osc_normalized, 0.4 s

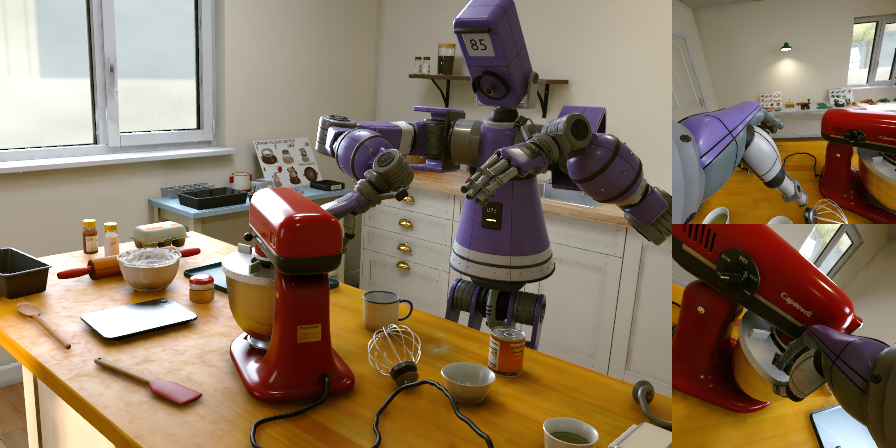R 556 -182 204, 13 -13 -98, 69 -70 19, 16, tips 15 31 124, 24 62 125, 6 62 126, -10 43 56. L 559 127 367, 32 -54 -78, -94 -6 -34, 96, tips 15 12 123, 21 -105 125, 4 -106 126, -12 -107 122. Base. Camera 1708 510 587, -84 -49 -23, -51 86 3

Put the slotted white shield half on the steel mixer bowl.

[0.007, -0.013, -0.041, 0.004, 0.017, 0.000, 0.96, 0.000, 0.000, 0.000, 0.000, 0.000, 0.000, 0.000, 0.000, 0.000, 0.000, 0.000, 0.000, 0.000, 0.000, 0.000, 0.000, 0.000, 0.000, -1.00, 0.000, 0.000, 0.000, 0.000, 0.000, 0.000, 0.000, 0.000, 0.000, 0.000, 0.000, 0.000, 0.000, 0.000, 0.000]
